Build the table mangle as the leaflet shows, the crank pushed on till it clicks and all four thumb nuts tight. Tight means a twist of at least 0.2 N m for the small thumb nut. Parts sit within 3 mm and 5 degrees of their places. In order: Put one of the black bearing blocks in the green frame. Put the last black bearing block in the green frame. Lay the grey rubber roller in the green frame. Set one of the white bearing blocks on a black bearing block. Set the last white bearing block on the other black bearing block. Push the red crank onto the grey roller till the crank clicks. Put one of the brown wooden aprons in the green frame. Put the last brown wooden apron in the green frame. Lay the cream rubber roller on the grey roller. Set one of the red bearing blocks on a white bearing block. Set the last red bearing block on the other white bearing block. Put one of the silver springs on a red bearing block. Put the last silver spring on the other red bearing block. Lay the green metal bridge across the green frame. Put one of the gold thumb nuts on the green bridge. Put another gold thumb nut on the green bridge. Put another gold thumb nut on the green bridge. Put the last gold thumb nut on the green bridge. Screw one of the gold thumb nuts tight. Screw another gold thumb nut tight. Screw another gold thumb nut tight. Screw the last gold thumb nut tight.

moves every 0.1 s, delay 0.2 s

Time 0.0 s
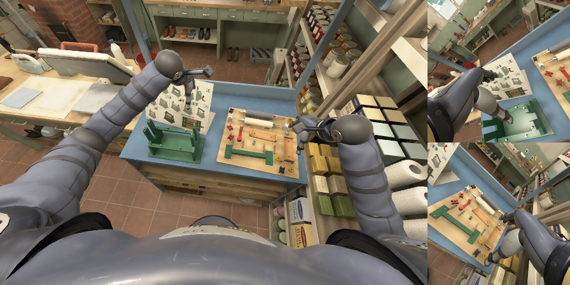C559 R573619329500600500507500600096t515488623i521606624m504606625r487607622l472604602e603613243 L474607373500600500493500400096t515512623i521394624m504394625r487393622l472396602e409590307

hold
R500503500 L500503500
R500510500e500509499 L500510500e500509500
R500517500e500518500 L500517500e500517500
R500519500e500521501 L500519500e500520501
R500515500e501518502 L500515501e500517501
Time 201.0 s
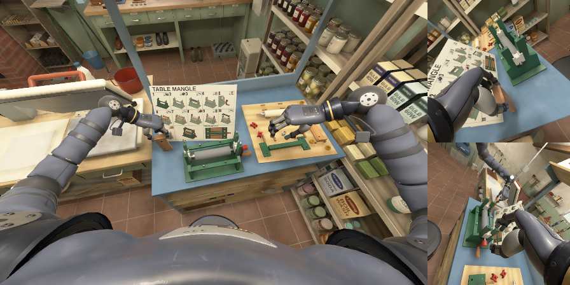C559 R554608325474597504405474515040t515519624i524575625m506575625r490540566l479539560e620592254 L436644346503600494402501479030t515484625i515424625m506455562r490457556l478458551e383599274

L500500499
L501502494503500501500
L502505487507500502500
L503507480511500503500
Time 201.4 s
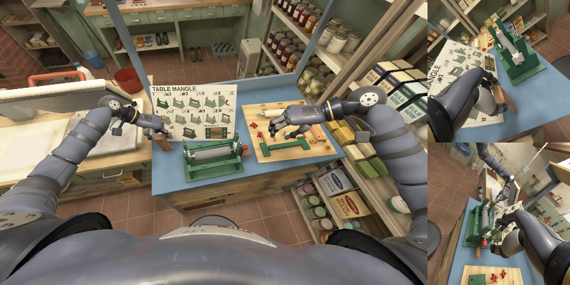C559 R554608325474597504405474515040t515519624i524575625m506575625r490540566l479539560e620592254 L436644346502600494402501479030t515484625i515424625m506455562r490457556l478458551e383599273

L504508476514500503500
L505510472515500503500
L506514469516501503500
L507518468516501503500
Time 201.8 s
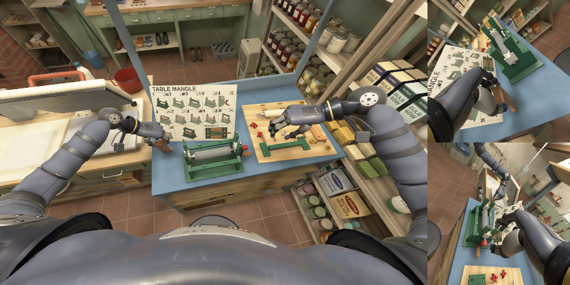C559 R554608325474597504405474515040t515519624i524575625m506575625r490540566l479539560e620592254 L437648338498599512402501479030t515484625i515424625m506455562r490457556l478458551e376598259

L507521468514500502500e495498459
L506523470511500502500
L506526472508500502500
L505530476505500501500
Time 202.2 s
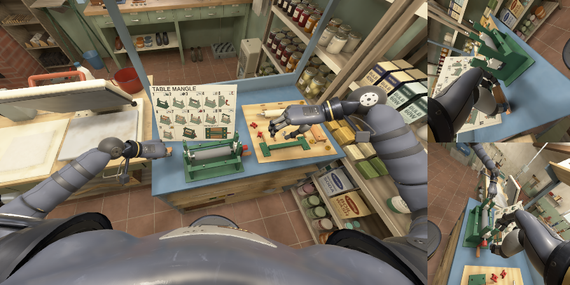C559 R554608325474597504405474515040t515519624i524575625m506575625r490540566l479539560e620592254 L440656324494594534402501480030t515484625i515424625m506455562r490457556l478458551e373597241

L504533480
L503532485
L502529489
L501525492
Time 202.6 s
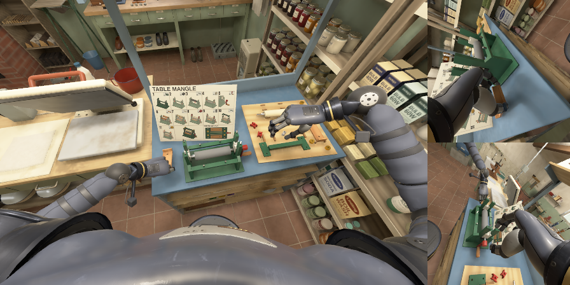C559 R554608325474597504405474515040t515519624i524575625m506575625r490540566l479539560e620592254 L442669315493591540402501480029t515484625i515424625m506455562r490457556l478458551e376600233

L501522494e508508497
L501516497
L500511499
L499505500
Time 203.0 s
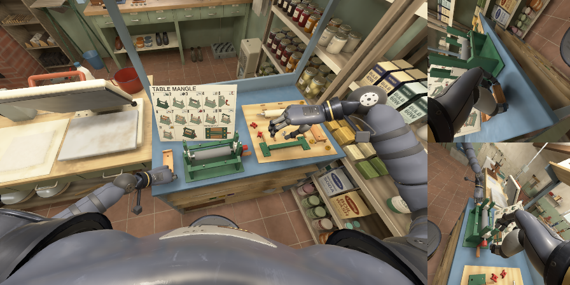C559 R554608325474597504405474515040t515519624i524575625m506575625r490540566l479539560e620592254 L442680311493591540402501480030t515484625i515424625m506455562r490457556l478458551e379603232

L500501500
hold
hold
Lt500495499i500505499
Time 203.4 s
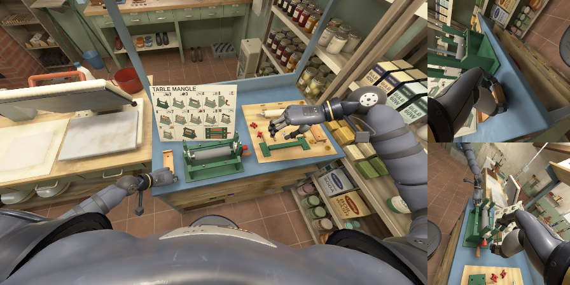C559 R554608325474597504405474515040t515519624i524575625m506575625r490540566l479539560e620592254 L442682311493591540402501480030t515484625i515424625m506455562r490457556l478458551e380603232

L500499499t500499500i500501500
Lt500501500i500499500
L500498500t500503500i500497500
L500492499t500504500i500496500
L500483497499499500500t500508500i500492500m500501503r500501502l500501501
L501472498496497499500t500508500i500492500m500501506r500500504l500500503
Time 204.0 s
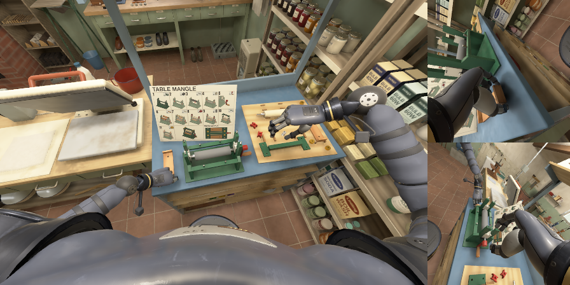C559 R554608325474597504405474515040t515519624i524575625m506575625r490540566l479539560e620592254 L442680311493591540402501480034t515487625i515421625m506455562r490457556l478458551e379603232

L501463499492495498500t500505500r500501504l500501503
L500458500490494498500m500500506r500502506l501502506e492491502
L500458500490494498500m500500506r500502505
L500463500491495498500m500501505r500501504l500500503
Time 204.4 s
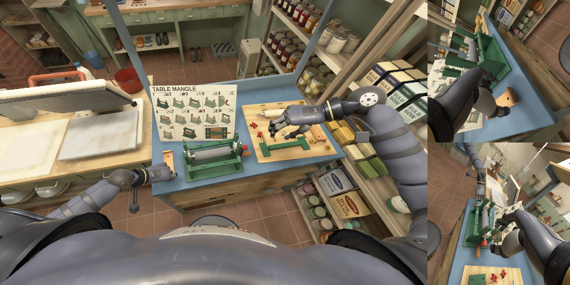C559 R554608325474597504405474515040t515519624i524575625m506575625r490540566l479539560e620592254 L443665310493595530404501474045t515494625i515413625m506456569r490458561l478459555e376599231

L501471500493496499500l500500502
L500484500r500500502
L500495500499499500500m500500501
hold
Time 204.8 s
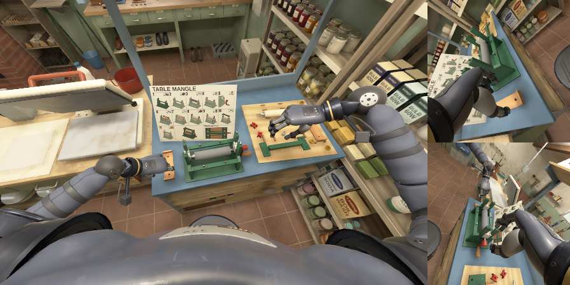C559 R554608325474597504405474515040t515519624i524575625m506575625r490540566l479539560e620592254 L443653309493598520405500468045t515494625i515413625m506457574r490459565l478460559e373595234

hold
hold
L501500501
R499500500 B500500502
R498500501 B500500504
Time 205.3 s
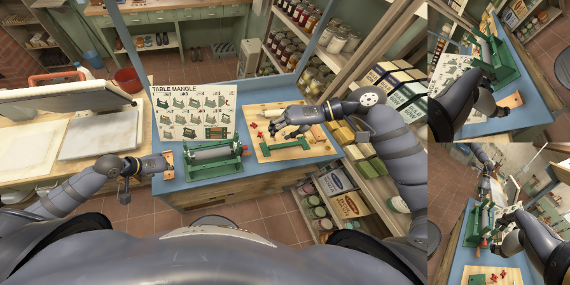C559 R554608325474597504405474515040t515519624i524575625m506575625r490540566l479539560e620592254 L443652310493598520405500468045t515494625i515413625m506457574r490460566l478460559e373596234

R497500501500499500500 L501500500 B500500506
R497500501 L502500501500501500500 B500500507
R498500502 L503500502 B500500508
R498500502500499500500 L504500503500501499500 B500500509
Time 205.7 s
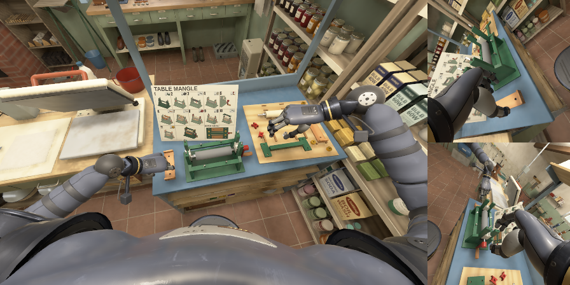C559 R553608325474597504404474514040t515519624i524575625m506575625r490540566l479539560e620592255 L443653310493598520405499468045t515494625i515413625m506457574r490460566l478460559e373596235

R498500501 L505500503500502499500 B500500511
R498500501 L505500503500502500500 B500500512
R498500501 L506500503500502500500 B500500514
R498500501500499500500 L507500504500502500500 B500500515
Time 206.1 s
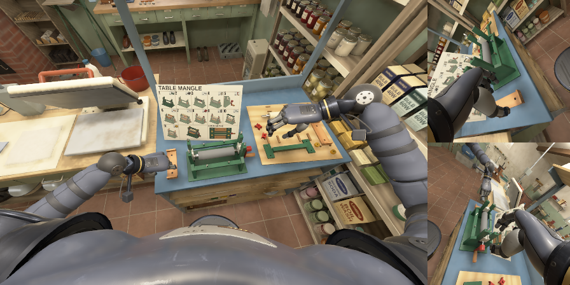C559 R552608326474597504404474513040t515519624i524575625m506575625r490540566l479539560e619593256 L446652311494598520404500471045t515494625i515413625m506457574r490460566l478460559e374598237

R498500501 L508500505500503500500 B500500516
R498500501 L509500505500503500500 B500500516
L510500505500503500500 B500500517
R498499500 L510499505500503500500 B500500519
